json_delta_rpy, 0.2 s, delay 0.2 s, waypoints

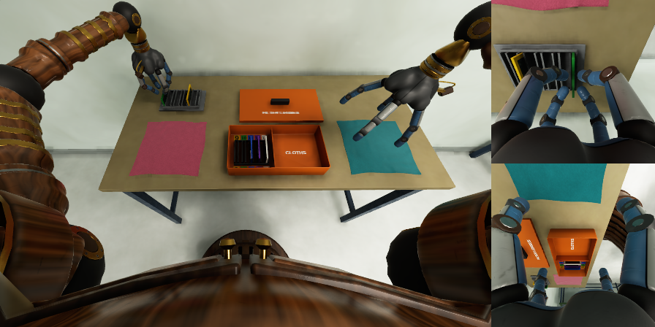R 520 -417 1060, 0 22 -97, -71 68 16, 195, tips 0 -110 179, 109 0 179, 0 109 179, -109 0 179. L 830 396 938, 0 0 -100, -71 70 0, 32, tips 0 25 179, 26 0 179, 0 -26 179, -26 0 179. Base. Head 0 61. Camera 102 -1 1527, 48 0 -88, 0 -100 0

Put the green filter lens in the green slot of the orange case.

{"right": {"position": {"x": 0.5, "y": -0.6, "z": 0.1}, "rotation": {"roll": 0.0, "pitch": -0.1, "yaw": -0.7}, "index": {"index_x": -0.1, "index_y": 0.0, "index_z": 0.0}, "middle": {"middle_x": 0.0, "middle_y": -0.1, "middle_z": 0.0}, "ring": {"ring_x": 0.1, "ring_y": 0.0, "ring_z": 0.0}}, "left": {"position": {"x": 0.9, "y": -0.4, "z": -26.5}, "rotation": {"roll": 0.0, "pitch": -0.1, "yaw": 0.0}, "index": {"index_x": -0.3, "index_y": -0.9, "index_z": -0.1}, "middle": {"middle_x": 0.0, "middle_y": -0.7, "middle_z": 0.0}, "ring": {"ring_x": 0.4, "ring_y": 0.0, "ring_z": 0.0}}, "base": {"forward": -0.2, "left": 0.1, "turn_left": 0.0}}
